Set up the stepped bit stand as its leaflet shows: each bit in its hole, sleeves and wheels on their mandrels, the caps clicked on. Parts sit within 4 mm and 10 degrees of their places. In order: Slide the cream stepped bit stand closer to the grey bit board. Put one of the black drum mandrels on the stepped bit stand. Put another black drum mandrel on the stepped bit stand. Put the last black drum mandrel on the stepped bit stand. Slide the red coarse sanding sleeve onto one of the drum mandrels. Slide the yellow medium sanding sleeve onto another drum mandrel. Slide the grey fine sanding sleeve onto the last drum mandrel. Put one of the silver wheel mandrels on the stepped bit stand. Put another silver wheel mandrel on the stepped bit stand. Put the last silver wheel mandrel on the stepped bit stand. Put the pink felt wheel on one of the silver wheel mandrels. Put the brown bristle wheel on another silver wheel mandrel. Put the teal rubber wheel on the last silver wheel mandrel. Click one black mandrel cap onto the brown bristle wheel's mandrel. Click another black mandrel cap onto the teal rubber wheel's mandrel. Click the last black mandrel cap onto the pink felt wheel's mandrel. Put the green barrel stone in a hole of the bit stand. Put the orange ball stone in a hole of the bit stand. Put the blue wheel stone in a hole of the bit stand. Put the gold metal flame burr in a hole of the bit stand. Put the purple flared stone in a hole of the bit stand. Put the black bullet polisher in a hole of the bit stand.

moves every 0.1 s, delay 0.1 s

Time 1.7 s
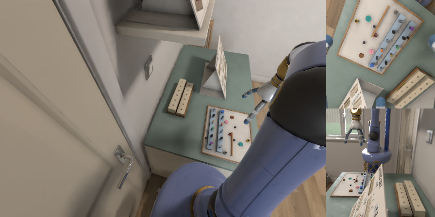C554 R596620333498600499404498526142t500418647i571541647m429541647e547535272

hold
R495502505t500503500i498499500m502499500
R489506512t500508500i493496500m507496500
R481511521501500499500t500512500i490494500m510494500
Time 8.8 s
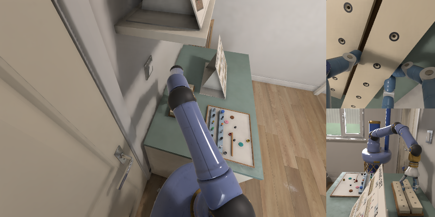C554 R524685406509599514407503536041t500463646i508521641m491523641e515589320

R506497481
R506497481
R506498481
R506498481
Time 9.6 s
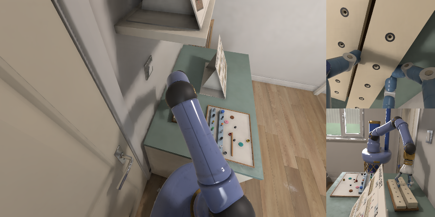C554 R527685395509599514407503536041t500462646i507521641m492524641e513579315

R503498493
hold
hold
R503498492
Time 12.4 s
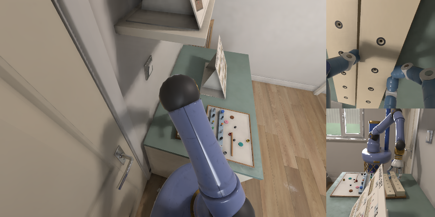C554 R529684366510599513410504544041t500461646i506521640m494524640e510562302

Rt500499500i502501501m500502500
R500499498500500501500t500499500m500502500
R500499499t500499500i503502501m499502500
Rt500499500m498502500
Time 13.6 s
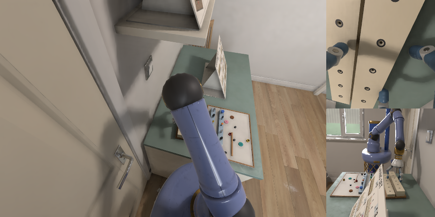C554 R529684366509599513409503542100t500441646i547528647m450534646e510562302

R501498500t500503500m493494500
R502491499i501500500m495492500
R502483499m497490500
R502478500m500490500
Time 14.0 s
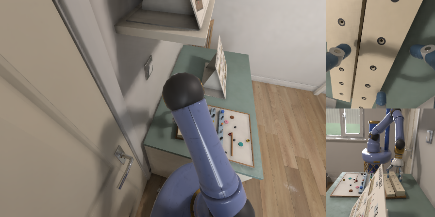C554 R529680365509599513409503542100t500444646i548528647m444527646e511559300

R500478500m507499501e497491489
R499486500m508503501e496496493
Re498499498
hold
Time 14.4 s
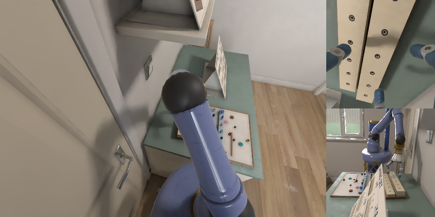C554 R529674366509599513409503542096t500444646i548528647m451528647e510557297

hold
R503493498t500501500i498498500m503499500
R508487495499500500500t500507500i493496500m507496500
R519486488498498501500t500511500i490494500m510494500
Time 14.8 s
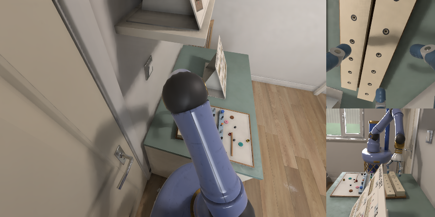C554 R531672365509599513409503542090t500446646i546526647m454527647e511555296

R531486482497497502500i490494500m510494500
R539489477497497502500t500511500i490494500m510494500
R542494474497496502500t500511500i490494500m510494500
R543497473496496502500t500512500i489494500m510494500
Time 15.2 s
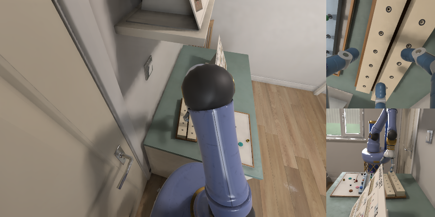C554 R546667355506599509407502537062t500460647i533519647m466519647e524547292

R543498474496497502500t500512500i489494500m511494500e525492497
R543500473496497502500t500512500i490494500m510494500e524494497
R543502472496496502500t500504499i495497498m505497498e526496499
R544504473496496502500t500513496i484490493m516491493e527498501
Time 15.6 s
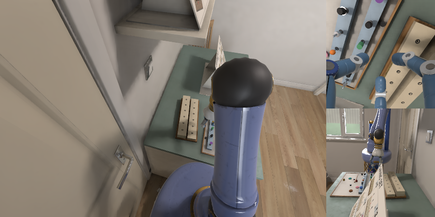C554 R565667342502600504405500532035t500474646i522513646m478513646e536544291

R541506475497497502500t500501500i499499500m501500500e526501504
R535510479497497502500t500509497i490494496m510494496e522504506
R526513484498498502500t500497502i506504503m495503503e518506509
R516513491499499501500e512506509
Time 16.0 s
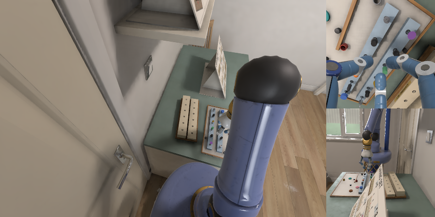C554 R580672333498600500404498527019t500481644i514508643m485508643e546545293

R508510496e507505507
R503506498
hold
hold
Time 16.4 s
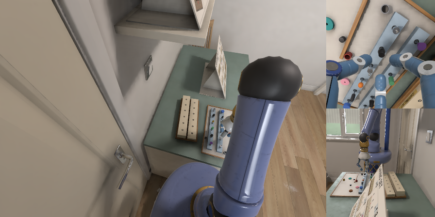C554 R582675332498600500404498527031t500477646i520512646m480512646e548547295

hold
R499508499
R499516498
R499519499
R500519499
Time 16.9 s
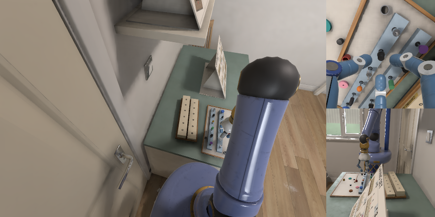C554 R582679331498600500404498527031t500477646i521512646m480512646e550549299

R500515499
R500509500
R499504500
hold
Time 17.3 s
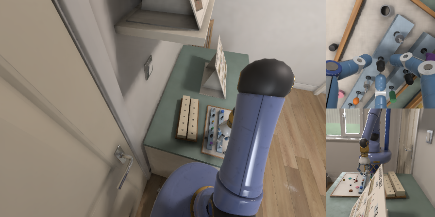C554 R582685331498600500404498527031t500477646i521512646m480512646e552552301

hold
Rt500505500i496498500m503498500
hold
Rt500505500i496498500m504498500
Rt500505500i496498500m504498500
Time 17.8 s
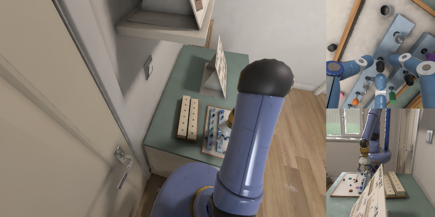C554 R582685331498600500404498527024t500481647i518510646m482510646e552552301

Rt500505500i496498500
Rt500505500i496497500m504498500
Rt500505500i496497500m504498500
Rt500505500i496497500m504498500
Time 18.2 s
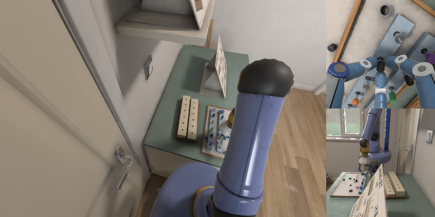C554 R582685331498600500404498527014t500487647i513508647m486508646e552552301

Rt500501500i496498500m504498500
R500500500t500499500i500500499m504497500
R500498500t500503499i497498499m502499499
R500495500t500507497i493496497m505497497
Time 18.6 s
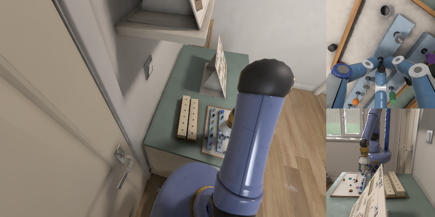C554 R582685331498600500404498527010t500488647i512507647m489506647e552551301

R500490499i494497497m503498497
R500485499t500505498m504498498
R500481500i495496497
R500480500
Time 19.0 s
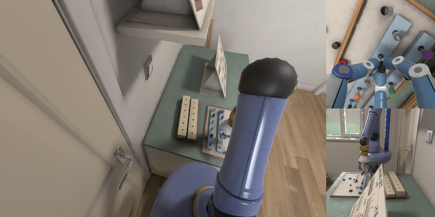C554 R582680331498600500404498527008t500490647i511507647m489507646e550548297

R500485500m505497497
R500493500499500500500
hold
hold
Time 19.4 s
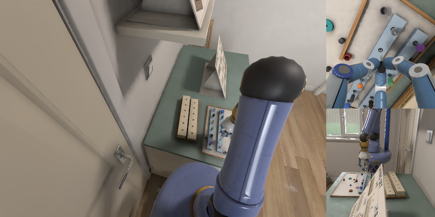C554 R582674331498600500404498527008t500490647i511506647m489506646e548546295

hold
R495495501500499500500
R487489503
R474486505500499500500
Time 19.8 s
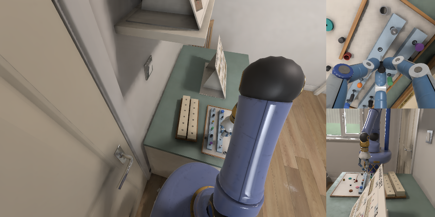C554 R580673331498600499404498526008t500490647i511506647m489506646e546545293

R461485509500498500500e476492487
R453487511500497500500e473494488
R449490511500497500500
R448491512500497500500i494496497
